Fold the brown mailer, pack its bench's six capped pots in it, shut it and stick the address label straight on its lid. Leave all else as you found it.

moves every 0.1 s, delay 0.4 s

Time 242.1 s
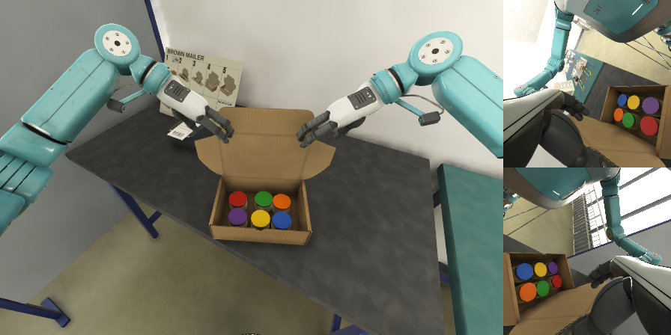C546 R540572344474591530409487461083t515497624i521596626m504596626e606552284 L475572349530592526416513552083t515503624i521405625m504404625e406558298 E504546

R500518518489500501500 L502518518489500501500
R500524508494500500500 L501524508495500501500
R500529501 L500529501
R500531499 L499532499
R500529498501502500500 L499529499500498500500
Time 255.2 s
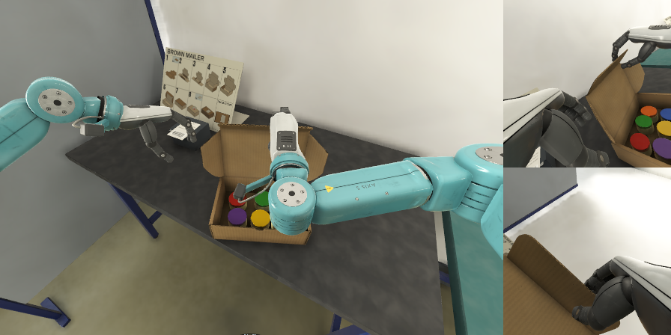C546 R515570347507556583504417556025t516527624i520567625m506568625e584554295 L457578343538592495440521423057t515489624i521417625m504417625e380560274 E504546

hold
hold
hold
hold
hold
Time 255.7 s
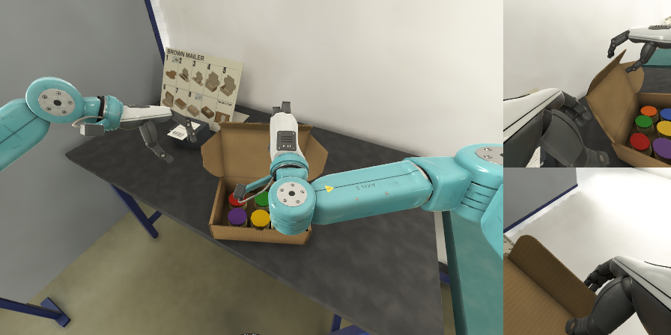C546 R515570347506556583504417556057t515510624i521583625m504583625e584554295 L457578343538592495440521423057t515489624i521417625m504417625e380560274 E504546

hold
R500498497
R499486482498500501500
R500475466496499501500e500490502
R509477462493495499500e514486497
R520487469490491498500e533487489
R523497489488488498500e545487481
R522504507486487498500
R525505512486487498500
R532504508487487498500
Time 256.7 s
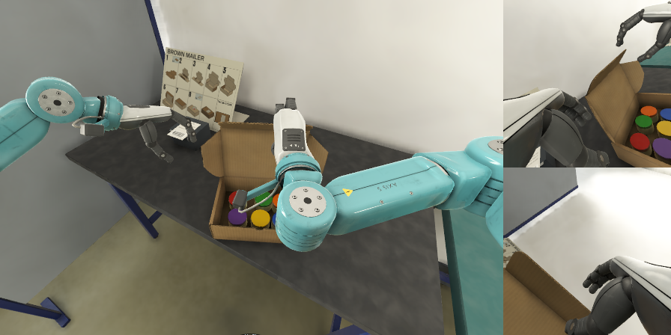C546 R515563337504559581503419559057t515510624i521583625m504583625e586551295 L457578343538592495440521423057t515489624i521417625m504417625e380560274 E504546

R540502501487486499500
R543502493486486500500e548481441
R539505484485487501500
R532510479485488502500
R524515484485489504500
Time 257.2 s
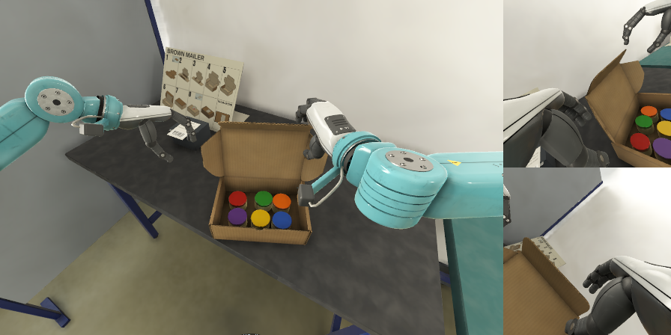C546 R529563335490578562483437576057t515510624i521583625m504583625e612544280 L457578343538592495440521423057t515489624i521417625m504417625e380560274 E504546

R519517494485489505500
R517518507484489506500
R518517518484490506500
R519517524484491506500
R517516523486491505500
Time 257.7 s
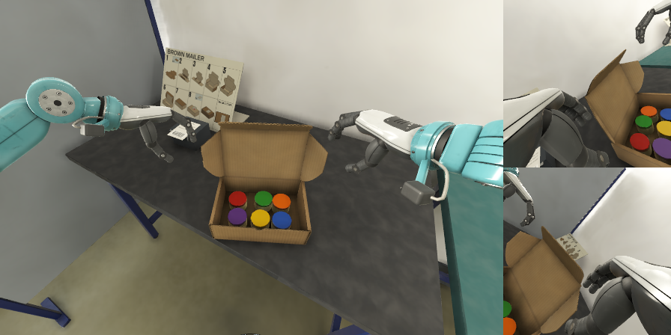C546 R547568327477590536465458584057t515510624i521583625m504583625e630538252 L457578343538592495440521423057t515489624i521417625m504417625e380560274 E504546

R510510513492494504500
R502503504497497502500
hold
hold
R496506514496495504500 L506505514496505496500
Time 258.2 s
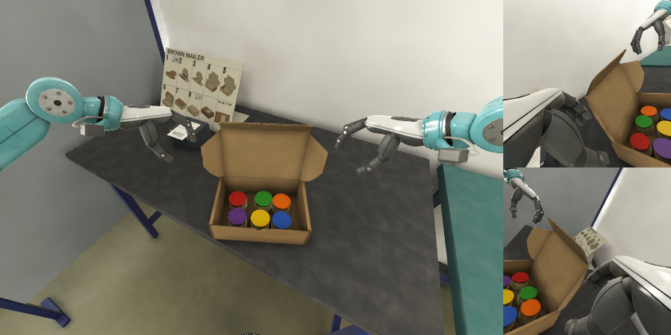C546 R556578334463593504453478585057t515510624i521583625m504583625e629538254 L457578343538593495440521423057t515489624i521417625m504417625e379560274 E504546

R491511529492490509500 L513510527491510491500
R487513537491488512500 L517513534489512489500
R487512536492488512500 L517513533489511490500
R487511532492489511500 L517511529490510491500
R486511530492490510500 L518511526491509491500
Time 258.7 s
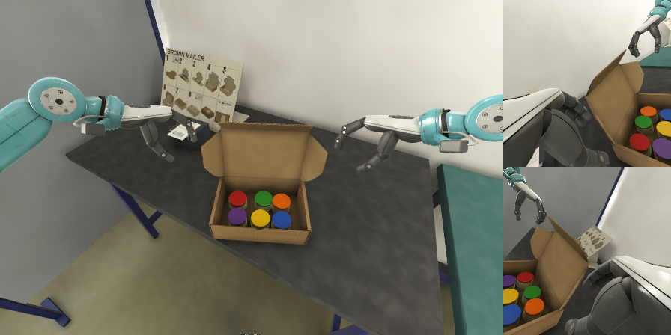C546 R556579338460592498449480584057t515510624i521583625m504583625e628539259 L458579345540592493438521424057t515489624i521417625m504417625e382562277 E504546

R481508520495493507500e465508529 L522508515494506494500
R475503507498497504500 L525503502498503497500
R474498497 L524499493
R476498494501501500500 L522499491
R479499495 L521499492
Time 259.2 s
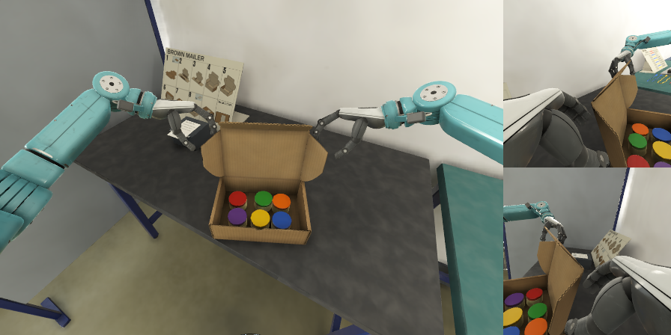C546 R548585354445579473436481574057t515510624i521583625m504583625e608550282 L467585360552579466427519435057t515489624i521417625m504417625e405566295 E504546

R480500495501500499500 L520499492501499500500e498503498
R484501488503500499500t500502501 L514500486504499500500t500498500
R491502479506500500500t500503501i501500500 L504502478506500500500
R497503473508500500500t500504501e525499479 L499503473507500499500t501496500
R498504472508500500500 L499504473508500499500
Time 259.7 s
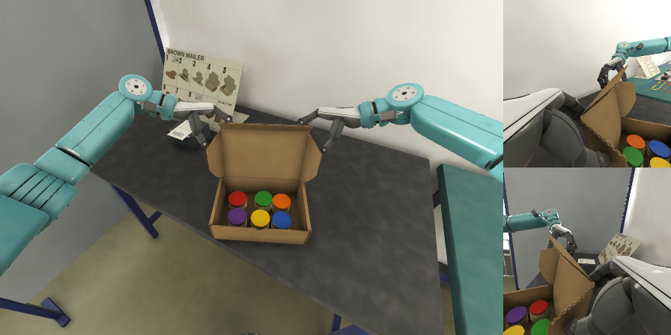C546 R535585354443576470435480573059t515509624i521583625m504583625e604551285 L480585358552577463425520436059t515491624i521417625m504417625e410567297 E504546

R498506474508500500500t501503500i500497500m500499500 L499507474508500499500t502496500
R498510475508500500500t502506500i499495500m500497500 L498510475508500499500
R498513477508500500500 L499513477508500499500
R498516478509500500500t502506500i500496500 L499515478508500499500
R498518479509500499500t501506499i500496499m500497499 L499518480508500499500t503497501
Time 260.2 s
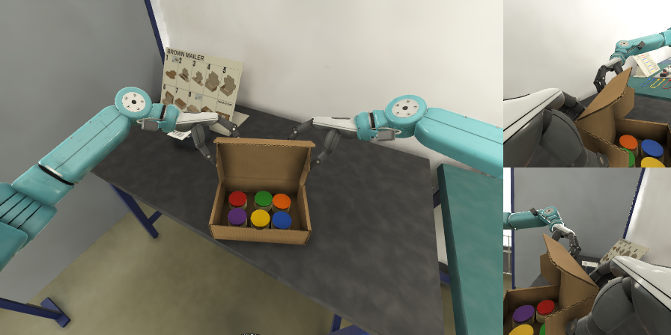C546 R531586344444580479434473570058t513510625i521583625m504583625e612550278 L483586347553580472426527439059t514491624i521417625m504417625e401572289 E504546

R498520481509500499500t501506499i500495499 L499520481509500499500
R499522483509500499500m500497500 L499521483509500499500
R499523486509500499500t500503500i500497500m500499500 L500521486509500500500e491506482
R499516491t499501500 L500515491506500500500t502499500e494503489
R500508497502499500500t499500500i500498501 L500507497t501499500e498501496
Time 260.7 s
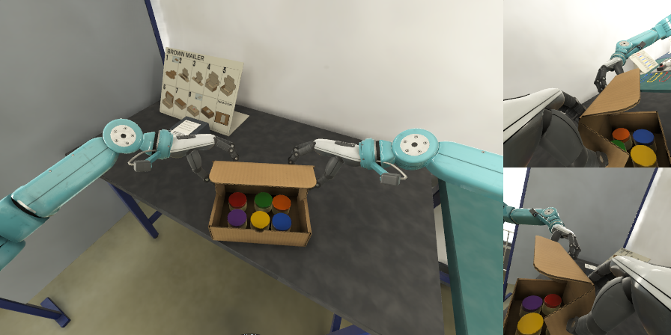C546 R530593332444583492434462565051t514514625i521580625m504579625e620554268 L482593335554583485426537444057t515489624i521417625m504417625e392577278 E504546

Ri501499500m500501500 L500502500
hold
Rt501501500i500499500 Lt500498499
hold
R508503500 L492501500501500500500
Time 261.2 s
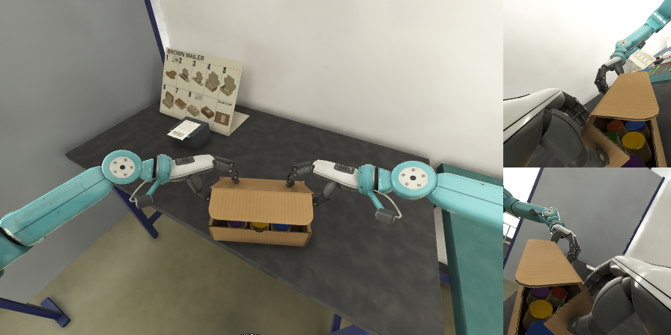C546 R530601326445583502434455560049t514514624i521579625m504577625e623558263 L482601330554584495427545449057t516489625i521417625m504417625e388580270 E504546

R518505498501501499500t501501500i500499500 L482503499502501500500
R519509494 L480507496
R515513491t501499500i500499500m500503500 L485512493t500501500
R509518489t500497500i500501500m500505500e503504491 L491516491
R503522488m500505500 L496520489
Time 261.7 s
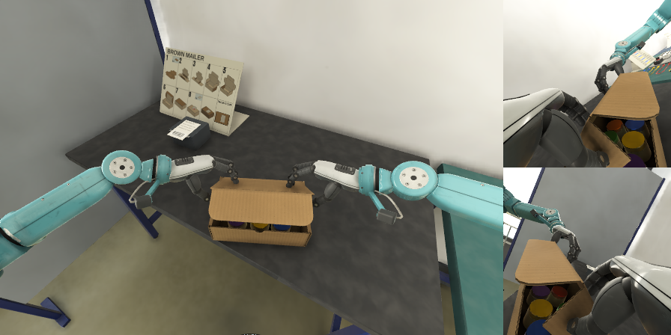C546 R531602326445583503434454560051t514513624i521580625m504578625e623559262 L481602329554584495427545449057t516489624i521417625m504417625e387580269 E504546

R501525489t500498500 L498523489501500500500
R500525491i499499500m500501501 L499524490
R500518495 L500517494500500500500
R500507499 L500506499
R501488506m500498500 L500487506m501500500
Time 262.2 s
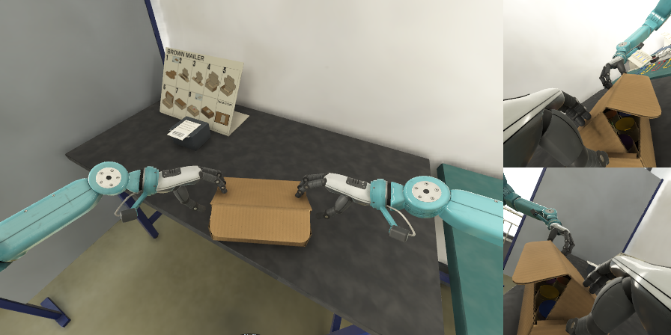C546 R537607322445584504434454560056t515512624i521584625m504582625e626561255 L474607326555584496426546450057t516489624i521416625m504417625e384580263 E504546

R503471514m500497500 L499469514
R507462521499500500500 L496461521498500500500
R510462524497500500500 L494462524496500500500
R514464526494500500500i501500500e498482514 L491465527494500500500m499500500
R517468526493500501500e497484515 L487468528493500501500
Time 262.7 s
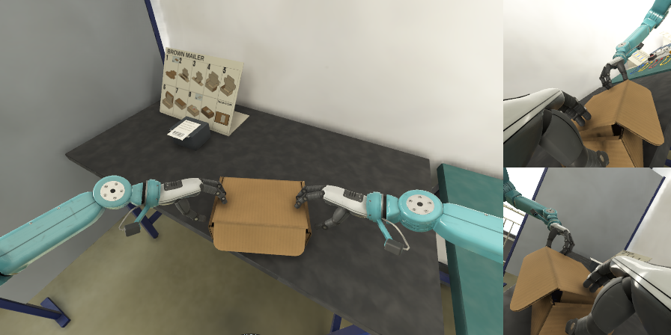C546 R537613320445584504434454560058t515511624i521583625m504585626e625564254 L474613324555584497426546450057t516489624i521417625m504417625e384582260 E504546

R512479518495500501500 L490479519495500501500
R505492507 L496492508498500500500
hold
hold
hold
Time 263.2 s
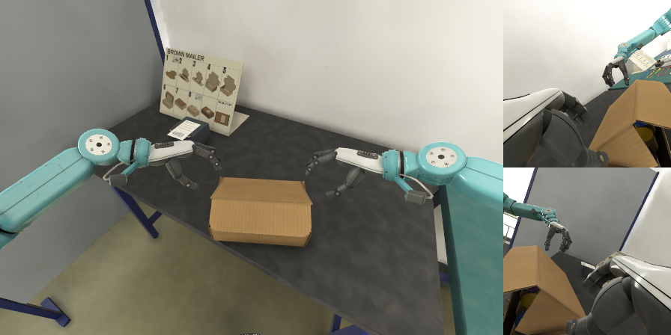C546 R542596331445584499434458562057t515511624i521583625m504583626e625555260 L470596335554583491426542447057t516489624i521417625m504417625e386576272 E504546

R501501501 L501501501 B499501500
R504500503 L503500502 B498503500
R506500504 L506500504 B496505500
R507500506 L508500506 B494508500
R509500507 L510500507 B492509500
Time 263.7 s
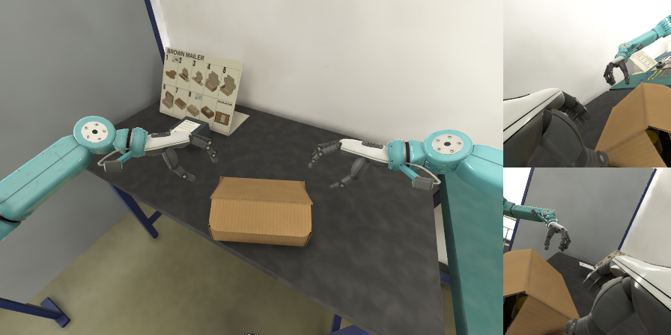C546 R544592333445583496434460564057t515511624i521583625m504583626e624554261 L468592339554583488426541446057t516489624i521417625m504417625e387575274 E504546

R510500507 L510500508 B491510500
R512500508 L512500508 B491510500
R511500508 L511500508 B492510500
R510500507 L510500507 B493510500
R508500506 L508500506 B494508500
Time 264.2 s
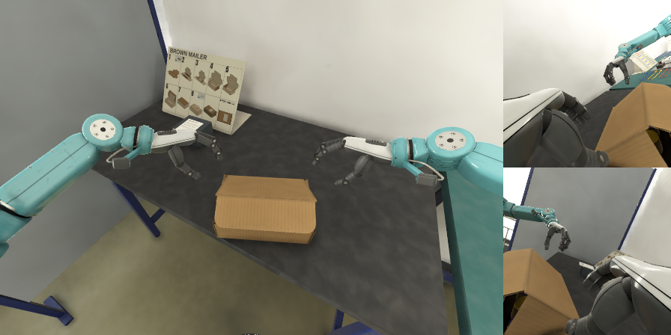C546 R548592336445583496434460564057t515511624i521583625m504583626e624555262 L472592341554583488426540446057t516489624i521417625m504417625e390575277 E504546

R506500505 L506500504 B495506500
R505500503 L505500503e502497503 B497503500
hold
hold
hold
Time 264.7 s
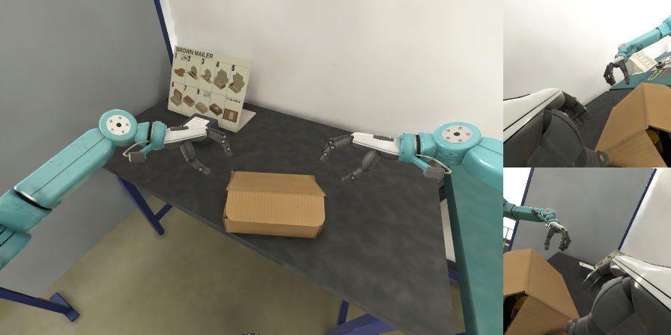C546 R553592340445583496434459564057t515511624i521583625m504583626e623555263 L477592345554583488426541446057t516489624i521417625m504417625e395576281 E504546

hold
R499496499t500501500i500499500m500499500 L501501501500500501500
R496477497500502499500t500505500i500495500m500495500 L505506507503500507500t499506500i500495500m500495500
R491460495501504498500m500495500 L510511514505501513500
R479468489502510495500t500505500i500495500m500495500 L513514518506501517500
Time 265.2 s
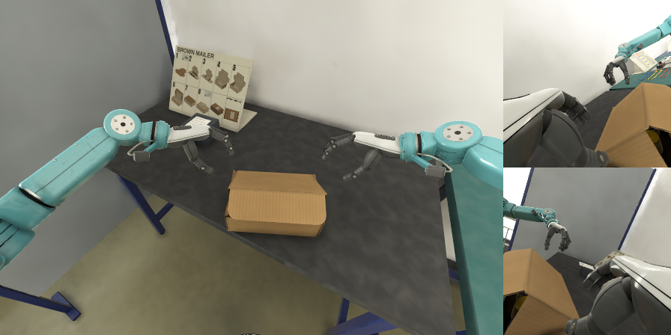C546 R554592341445583496434459564057t515511624i521583625m504583626e623556263 L478592346554583488426541446057t516489624i521417625m504417625e395576282 E504546

R468485484503515493500m500498499e509469491 L514514518507501517500
R468494484504513495500t501513498i499491499m500495499e505471496 L511511515506501514500
R474497487503510496500t500501500i500499500m500499500 L508509512505501511500
R478500488502509496500i500501500 L507508510504500509500
R476500487502509496500 L508510510504500509500
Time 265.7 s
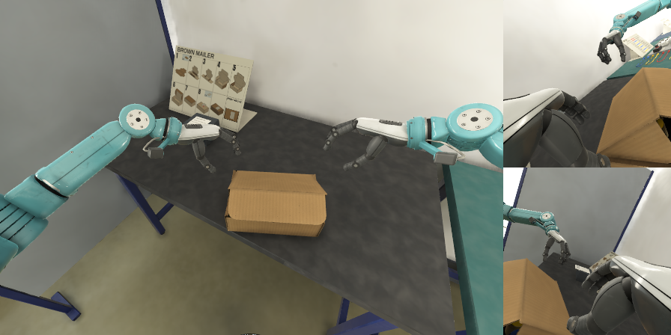C546 R550581339449586501438462568048t515515624i521578625m504578626e626549261 L481597351540592493420531449067t515494624i521412625m504412625e400573288 E504546

R471501486502511495500e493515513 L509518510504501510500
R468500486503514494500e485523522 L508526511504501510500
R464499489505517493500e474521535 L505536508503500507500
R458498490506518493500e460516548 L502543502
R457498485505518493500e447512553 L499536495
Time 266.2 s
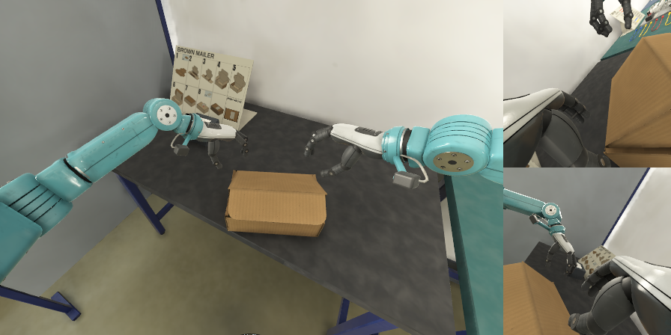C546 R536580331458590515449463577042t515518624i521576625m504576625e626539262 L486602358520598501414518453068t515494624i521412625m504412625e408570295 E504546

R460499478504518492500e436508552 L498519491
R465505478504516492500e431509544 L499506492
R469513485504514493500e433511532 L500502496
R480521494502509495500e456513517
R492525501e483513504
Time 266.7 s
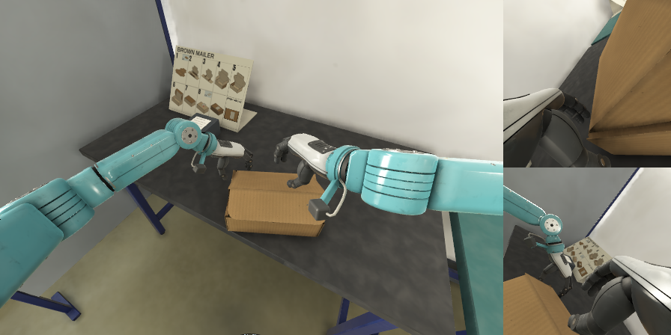C546 R518580325474592530466462586043t515517624i521576625m504576625e609549282 L487619361509599504412510454068t515495624i521412625m504412625e414575295 E504546

R500525505e499512497
R501523506498500500500e503510496
R501520507500500500500
R501519507503500500500
R502516509508500501500
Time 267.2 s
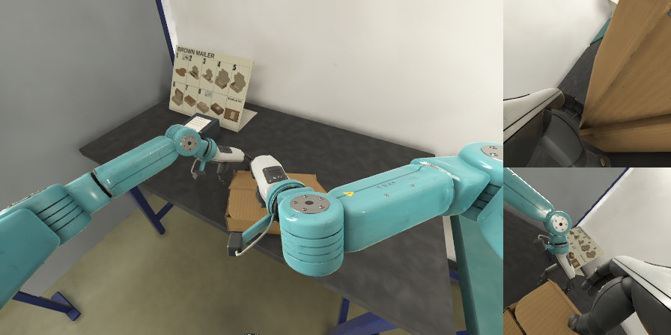C546 R504587318492591540483460590043t515517624i521576625m504576625e583554295 L487622358510599505412511454068t515495624i521412625m504412625e413576294 E504546

R503515512512500502500t500501500
R502513514504500501500
R501512514492500499500e502496500
R500513508494500499500t500504500e501498500
R501517501504500501500e499510496
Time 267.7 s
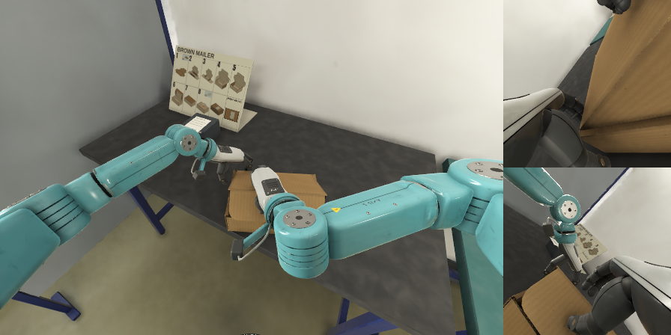C546 R504596322492591542483457589044t515516624i521576625m504576625e585560293 L487622358510599505412511454068t515495624i521412625m504412625e413576294 E504546

R501521495513500502500t499506500e498520493 Li501502501
R501520492517500503500e496524492
R501514494513500502500t499507500
Li502502500
Rt499506499 L500500499
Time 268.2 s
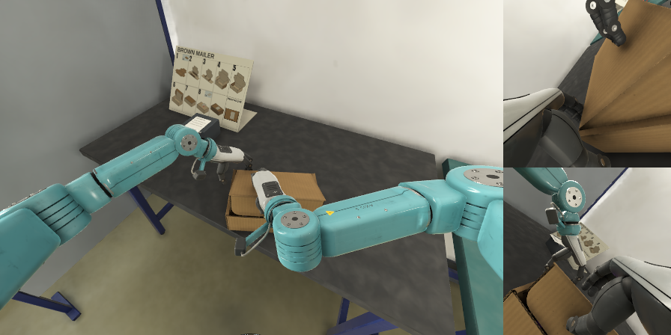C546 R504604326492590543483456588047t515514624i521576625m504576625e585563292 L487622359510599505412511453068t515495624i520411625m504412625e413576294 E504546

R500500502 Li502502500
Li502503500
hold
R500498503495500499500t500505500
R500496504488500498500
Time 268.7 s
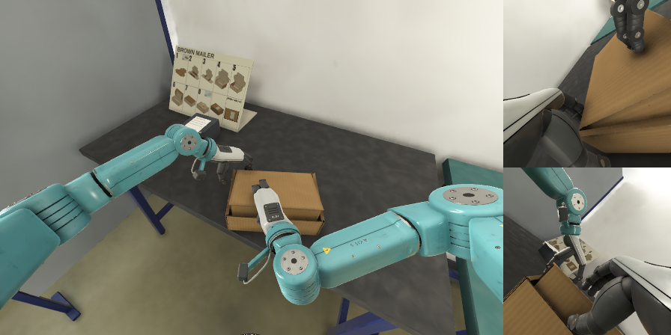C546 R504610324489580559485440579043t515517624i521576625m504576625e584570290 L487622359510599505412511453068t515495624i521411625m504412625e413576294 E504546

R500495504484501497500
R500495504483501497500e501484506 Li501503500
R499495504483500497500e500482507
R499495503483500497500
R499495502483500497500
R499496502482500497500
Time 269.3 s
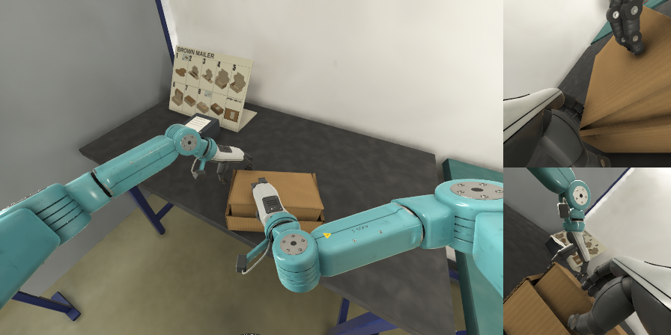C546 R504609324491588546484453587044t515517625i521576625m504576625e585567291 L487622359510599505412511453068t515495624i521411625m504412625e413576294 E504546

R499500501482500497500
R499505500483500497500
R499511499485499498500t499502499e495496503
R499514499488499498500t499501499
R499513499492500499500 Li500501501
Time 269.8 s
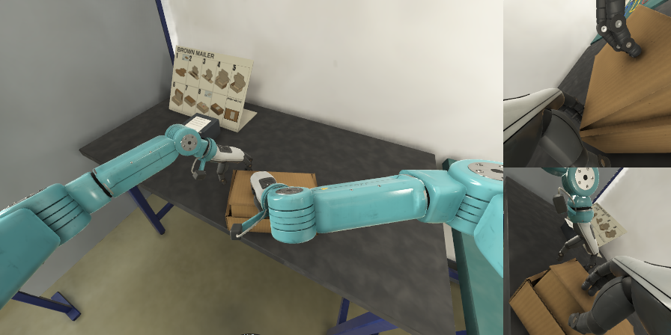C546 R504607324497599517482483597042t515519625i521576625m504577625e584560294 L487622359510599505412511453068t515495624i521413625m504412625e413576294 E504546

R499509499t500497501 Li500500501
R500506499t501497501
R500506499i500499501
R500506499t501499500
Rt500499500 Li500500499
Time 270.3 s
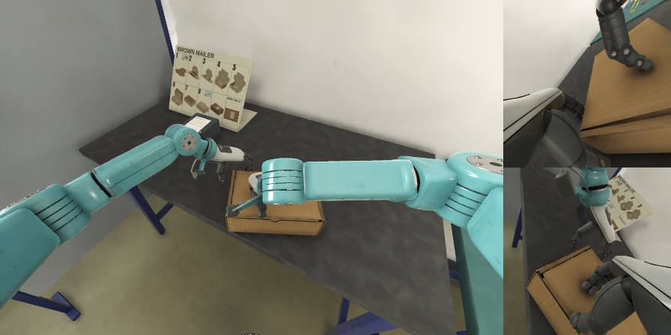C546 R504612323501600492482508598040t514521624i521576625m504576625e582558295 L487622358510599505412511454067t515495624i522413625m504412625e413576294 E504546

hold
Li500499499
hold
Li499499500
R501501499i500500499 L500499501
R503487499500500499500 L500487506
